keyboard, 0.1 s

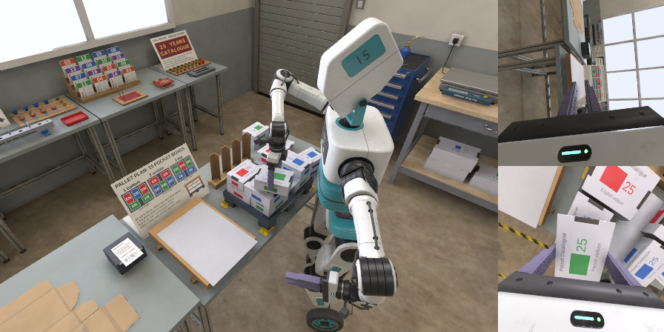R 114 860 953, 0 100 0, 35 0 94, 111. L 146 967 535, -93 18 33, -17 -98 6, 19. Base. Camera 1122, 0 64 77, 100 0 0

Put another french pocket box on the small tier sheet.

R> x10 B 0 0 -0.5
